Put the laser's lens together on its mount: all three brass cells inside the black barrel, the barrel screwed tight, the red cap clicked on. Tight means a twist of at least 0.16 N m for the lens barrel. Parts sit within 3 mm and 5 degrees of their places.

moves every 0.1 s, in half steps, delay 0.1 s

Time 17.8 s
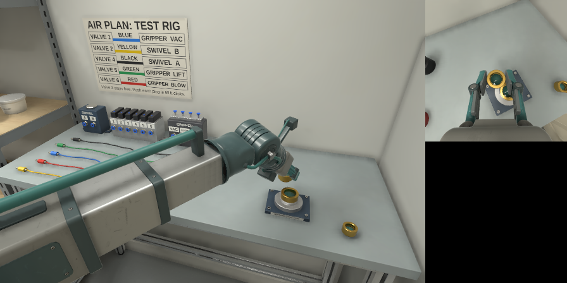C529 R547600387548569554574501433038e499562343

R506510458
R503510480498502499500
hold
hold
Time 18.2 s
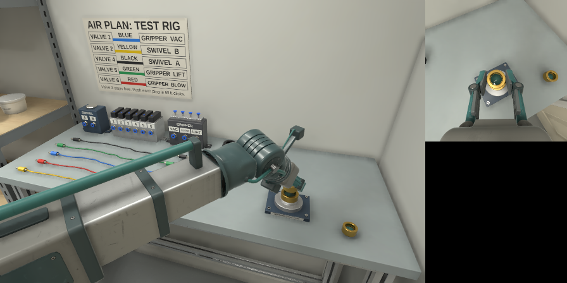C529 R548602380549570552573500431038e499563336

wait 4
R501504498
R501510498
R501514498
R500514500
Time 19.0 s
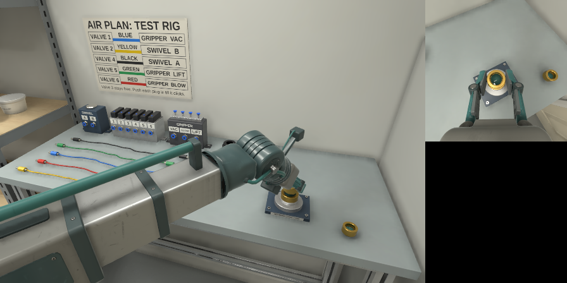C529 R548603380549570552573500431038e499564336

R498512499
R498510499
hold
R500504500
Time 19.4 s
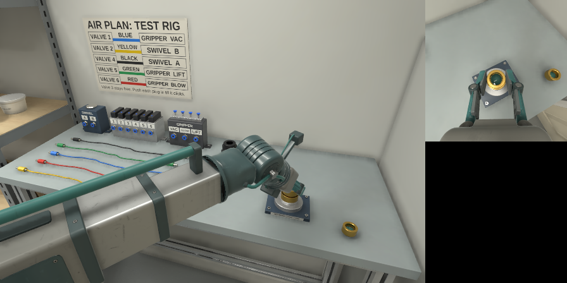C529 R548605379549570552573500431038e499565336

hold
hold
R500502500500500500516
hold
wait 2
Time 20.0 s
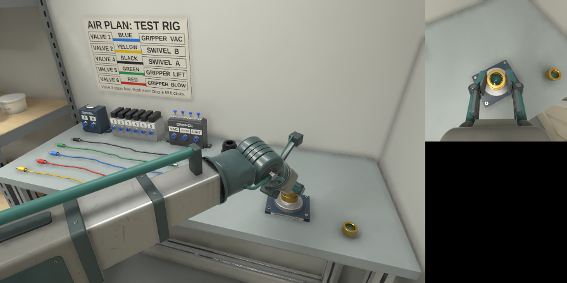C529 R548605379550569552573500431038e499566336

hold
hold
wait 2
R500486500
R503472499
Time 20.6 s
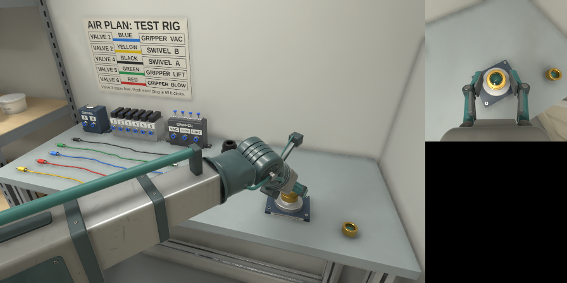C529 R548606379549570552573500431054e499566336

R511452491500502500500
R524442481500506500503
R552446461500510500500
R578460440499514502504
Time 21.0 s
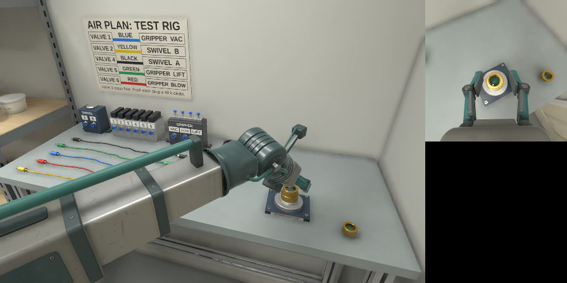C529 R549599378550570551572500430054e500561335

R598478424499516502500
R604498417499518502500
R599522420497518501500
R590542427497516501500
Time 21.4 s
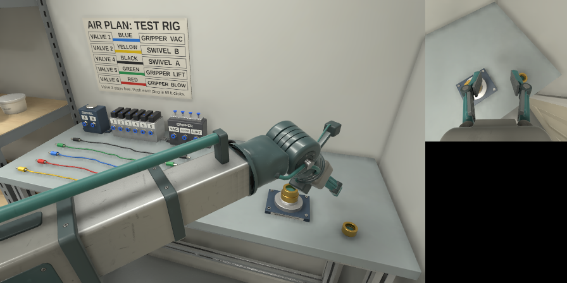C529 R563594367553570547566500425058e511556329

R568560445498512499500
R545566462500508500500
R523558482
R510542491
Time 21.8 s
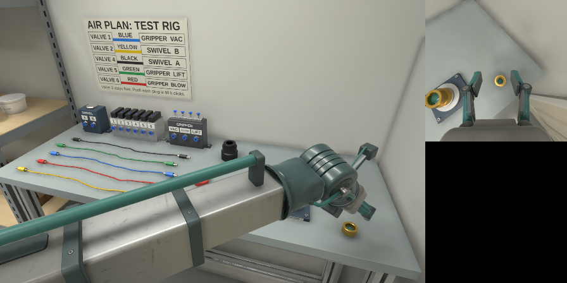C529 R576603357556571542560500420058e521563323

R503524497
hold
hold
hold
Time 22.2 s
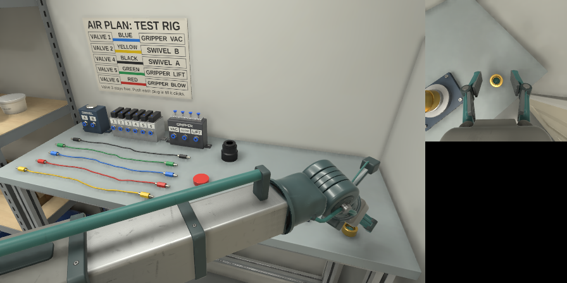C529 R577608356557571542559500419058e522568322

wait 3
R500508500
R500516500500500500495
R502528501
R501534503500500500492
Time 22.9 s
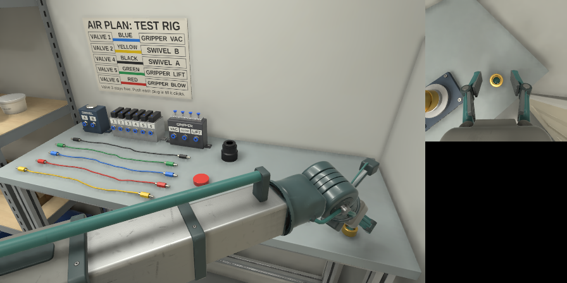C529 R577609356557571542559500419058e522569322

R500532500
R500526500
hold
R500506500
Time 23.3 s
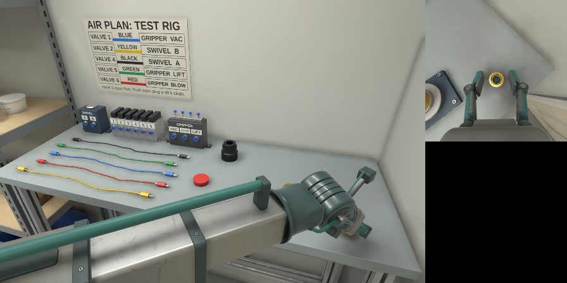C529 R577615356557571542559500419050e522573322

hold
R500500500500500500471
R500500500
hold
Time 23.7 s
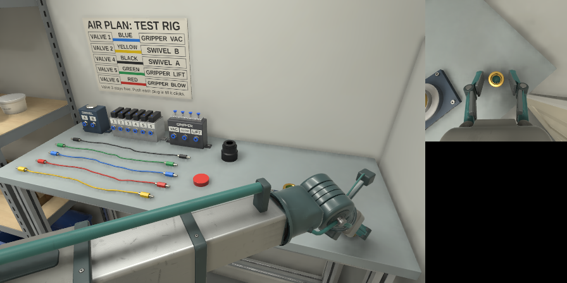C529 R577615356557571542559500419049e522574322

hold
hold
hold
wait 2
R500490500
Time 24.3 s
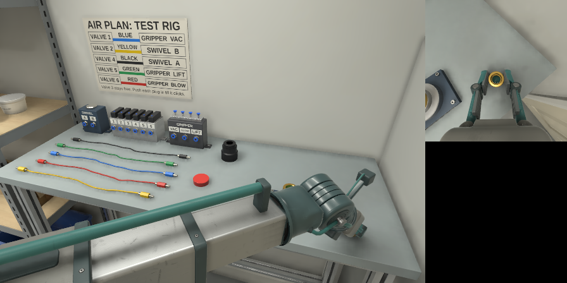C529 R577615356557571542559500419031e522574322

R497476501
R492448506
R483428513500498500500
R462418529500494500500
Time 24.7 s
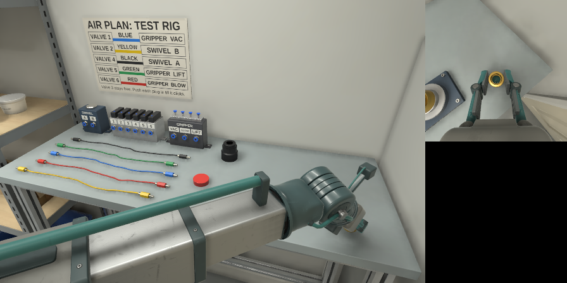C529 R577610357557571542559500419031e522571323

R442422546500490500500
R422442562500486500500
R410462573500484500500
R409478574500484500500
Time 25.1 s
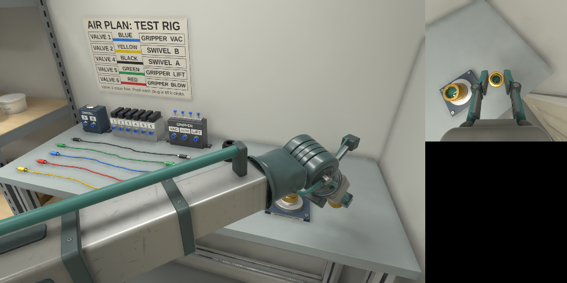C529 R567599364554571545564500423031e515560327

R410488573500484500500
R422496562500486500500
R436502552500488500500
R456506536
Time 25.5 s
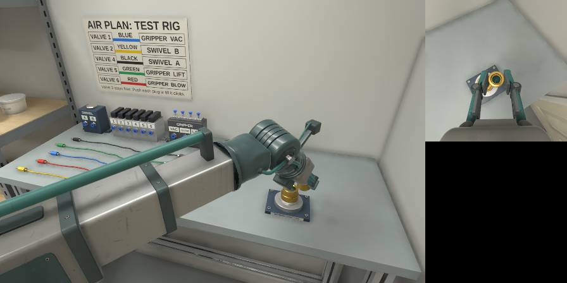C529 R552596376550571549570500429031e504558334

R473510523502494501500
R486508510
R494506504
hold
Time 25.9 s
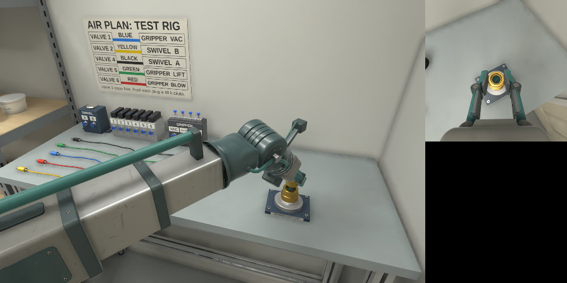C529 R548598380549571551572500431031e499559337

hold
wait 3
R501504498
R501510498
R501514498
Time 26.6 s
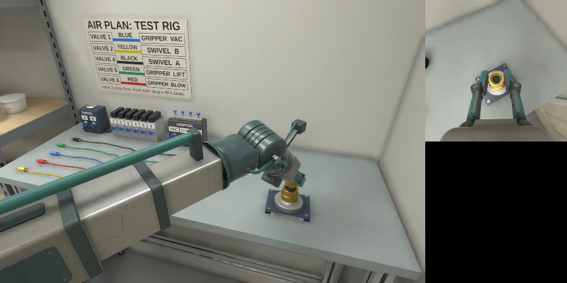C529 R548599380548571551572500431031e499560337

R500514500
R500512500
R500510500
hold
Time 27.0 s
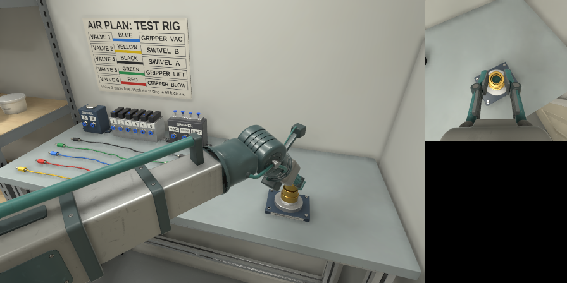C529 R548601380548571551572500431031e499561337

hold
R498502499
hold
hold
R500502500500500500517
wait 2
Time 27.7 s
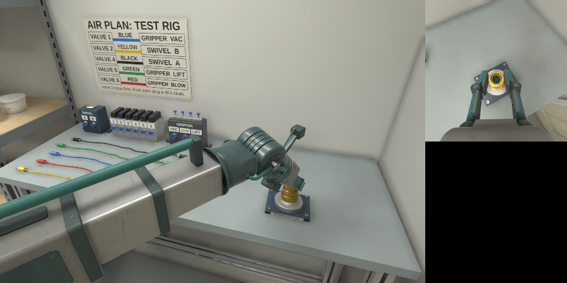C529 R548601380549571551572500431031e499562337

hold
hold
hold
hold
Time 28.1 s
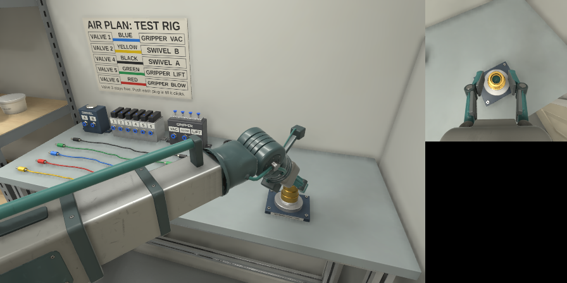C529 R548602380549571551572500431048e499562337

hold
R500486500
R499472502498500499500
R494454513491492497500
R485444525481482494506
R474450546467466491500
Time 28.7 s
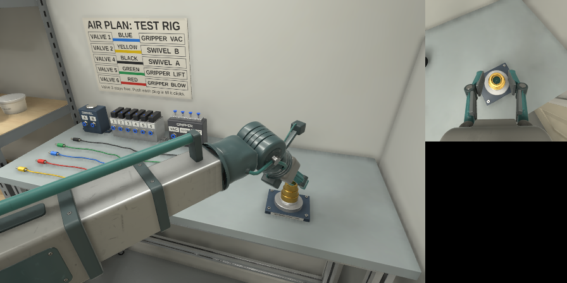C529 R547597381548572550574498433049e499556339

R463464564456454487509
R458480574450444487500
R456490580448438486505
R454496579449434489500
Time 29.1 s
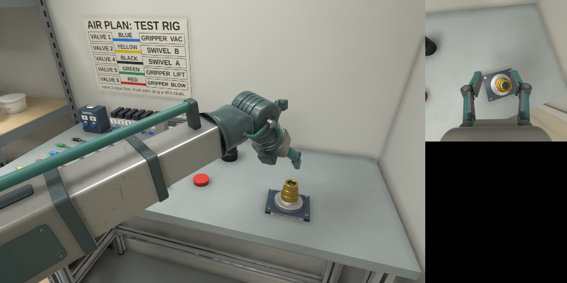C529 R542591389542579545586481452058e498549349

R454500579450432491504
R454500579452432492500
R454500579455430495505
R454502579456428498500
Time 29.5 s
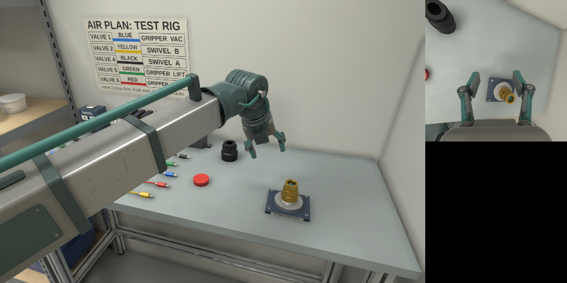C529 R534591404531589533594466502067e498543370

R454502579458428500504
R454502579461426502500
R453500581463424504505
R454502579466424507500
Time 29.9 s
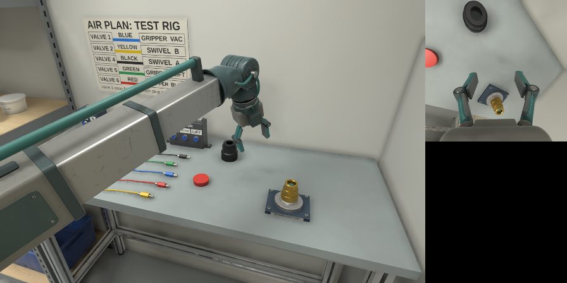C529 R526591417520596521583472547075e498540389

R454506579467424510505
R454514579471422511500
R456520578472424514503
R460532569478432514500
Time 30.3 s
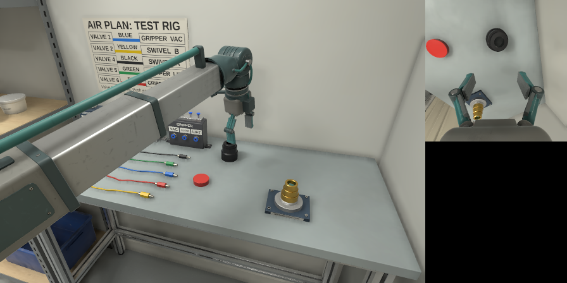C529 R518592430509599509555488583084e498540408

R468542557483444513500
R477542536489462509500
R488534521
R495522509
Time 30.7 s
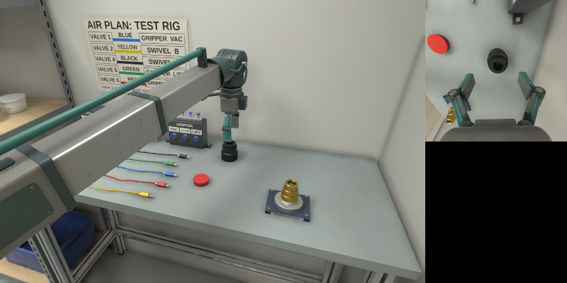C529 R513599439501600500528499596085e498545419

hold
hold
R500500500
hold
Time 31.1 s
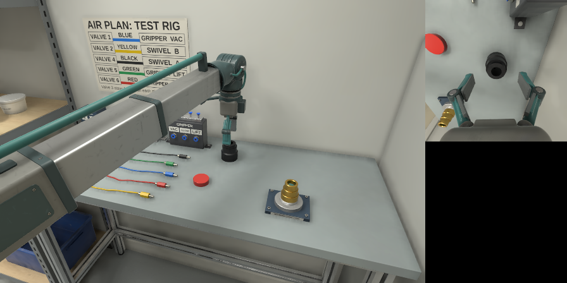C529 R512601440500600500526500597085e498546419

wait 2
R500510500
R500524500500498500496
R500546500
R499562502500500500492
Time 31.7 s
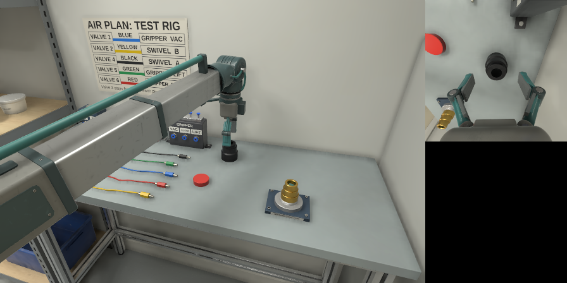C529 R512603440500600500526500597085e498547419

R499570502
R500566500500500500497
R500552500
R500538500
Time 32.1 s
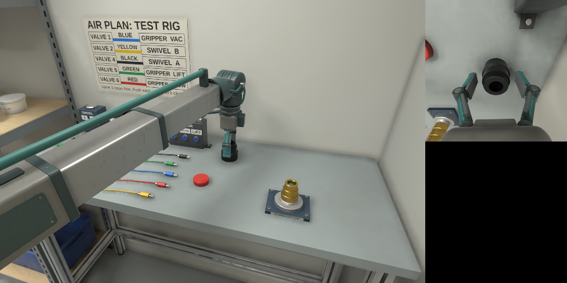C529 R512614440500600500526500597075e498557420

hold
R500510500
hold
R500502500500500500471
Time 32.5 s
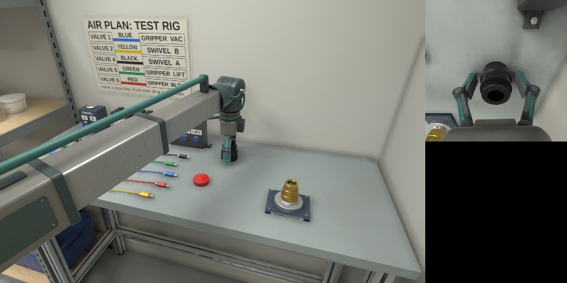C529 R512617440500600500526500597075e498561420

R500500500
hold
hold
hold
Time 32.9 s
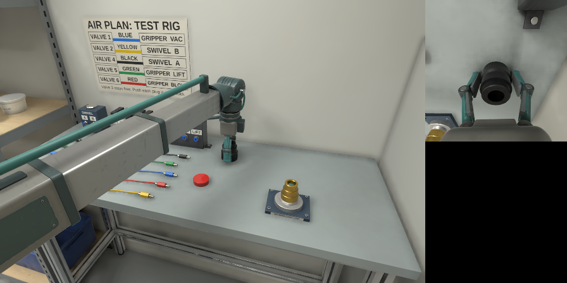C529 R512617440500600500526500597057e498561419

hold
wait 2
R500488500
R501472498
R505442491500492500500
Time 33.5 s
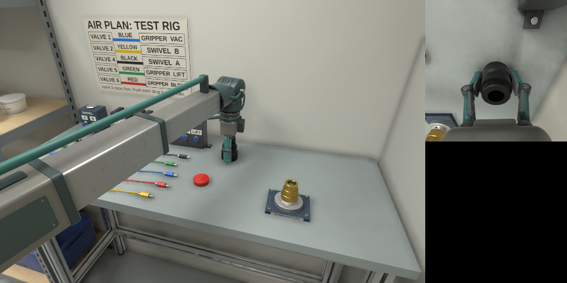C529 R512617440500600500526500597056e498560419

R510418482500482500500
R521408463500464500500
R531416445500446500500
R540438431500434500500
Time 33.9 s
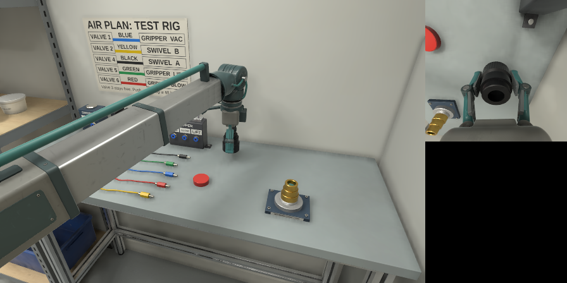C529 R514606438500600500517500599056e499551417

R543460424499428502500
R546476423500424500500
R546486423500424500500
R546490423500422500500
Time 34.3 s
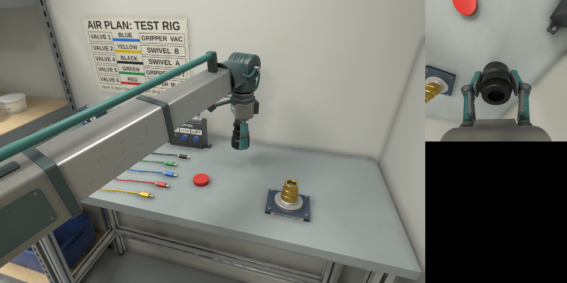C529 R521597426500600500477500597056e506543406

R546492423498422499500
R546492421498422499500
R544492422500422500500
R544492422500424500500
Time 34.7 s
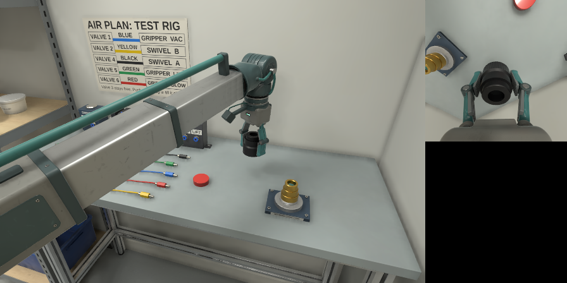C529 R529596413500600500437500578056e512542395

R544492422500424500500
R546492423498422499500
R546494421500422500500
R546494423500422500500
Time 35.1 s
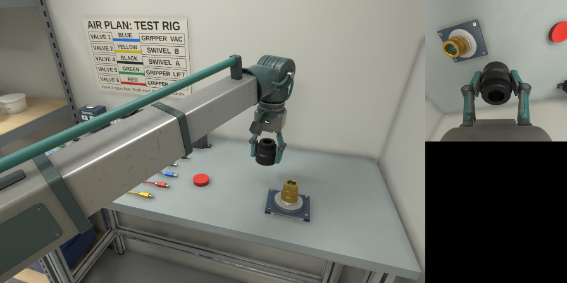C529 R536595400499600500410499543056e518541383

R546496423501424498500
R542500428501428498500
R538504433498434499500
R528508448498450499500
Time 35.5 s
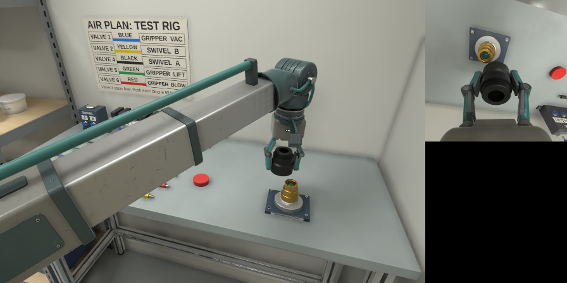C529 R544594387500600500400500500056e525541371

R520510467498466499500
R510508482500482500500
hold
hold
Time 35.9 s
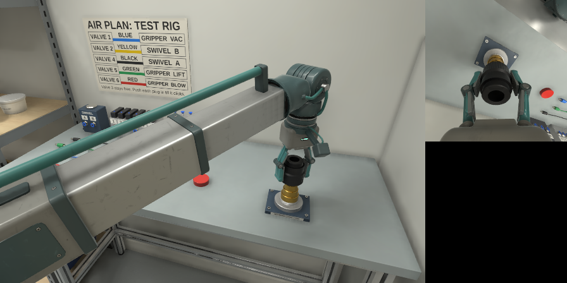C529 R548596380500600500403500477056e528542366

R500500500
hold
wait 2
R500512500
R500528500
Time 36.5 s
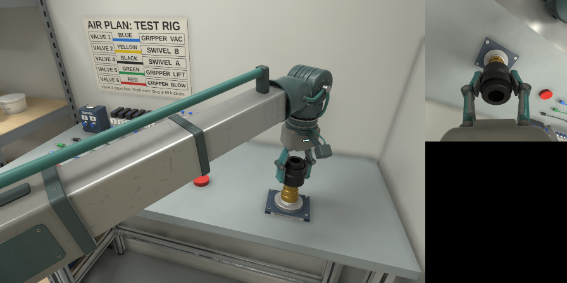C529 R548596380500600500403500476056e528542365

R500546500
R499554502
R499550502
R498538499
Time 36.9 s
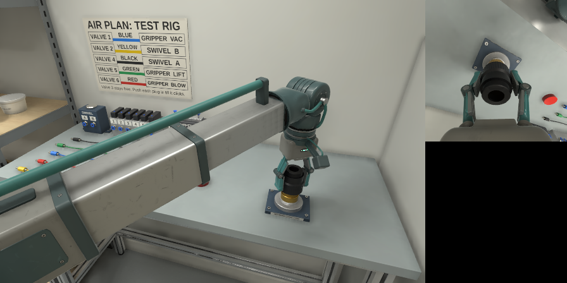C529 R548603380500600500403500476056e528548365

R498528499
R500524500
R500522500
R500518500
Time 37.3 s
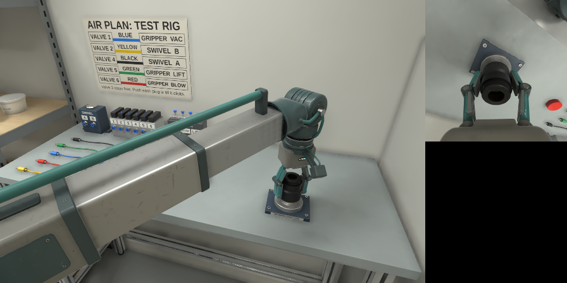C529 R548609380500600500403500476056e528554365

R500512500
hold
hold
R500504500500544500500
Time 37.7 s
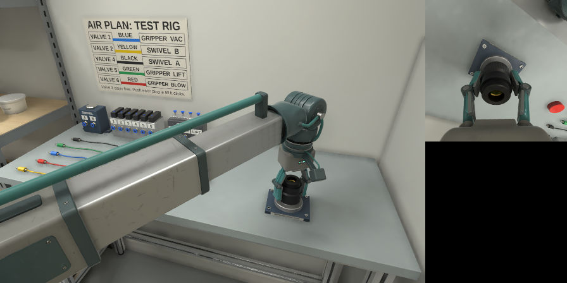C529 R548610380500600500403500476056e528555365

R500504500500590500500
R500504500500626500500
R500504500500638500500
R500502500500642500500
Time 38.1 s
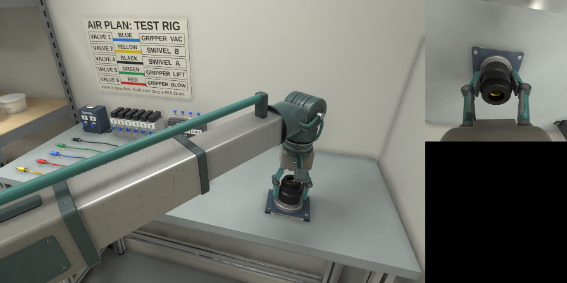C529 R548610380500600500406500534056e528555365

R500502500500644500500
R500502500500644500500
R500502500500644500500
R500502500500642500500
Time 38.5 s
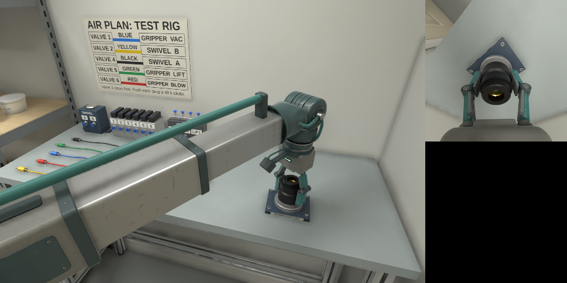C529 R548610380500600500452500587056e528555365

R500502500500644500500
R500502500500644500500
R500502500500644500500
R500502500500642500500
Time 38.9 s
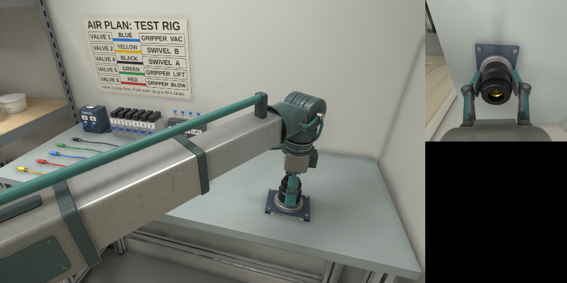C529 R548610380500600500531500595056e528555365

R500502500500642500500
R500502500500642500500
R500502500500642500500
R500502500500642500500
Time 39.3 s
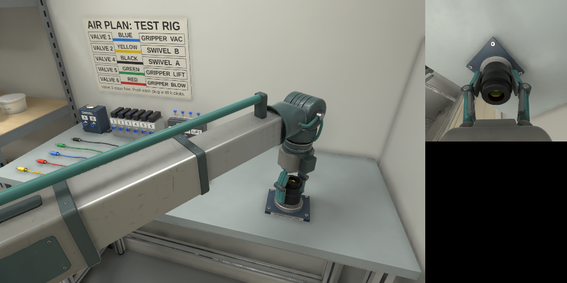C529 R548610380500600500591500542056e528555365

R500502500500642500500
R500502500500644500500
R500502500500636500511
R500502500500598500500
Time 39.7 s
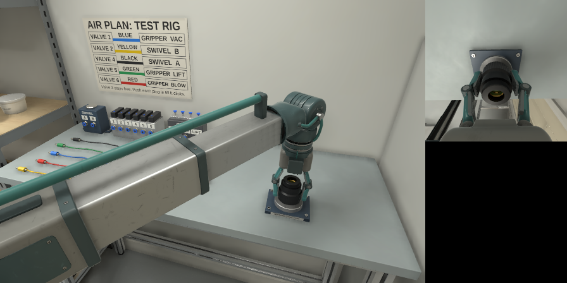C529 R548610380500600500593500463056e528555365

hold
R500502500500520500500
hold
hold
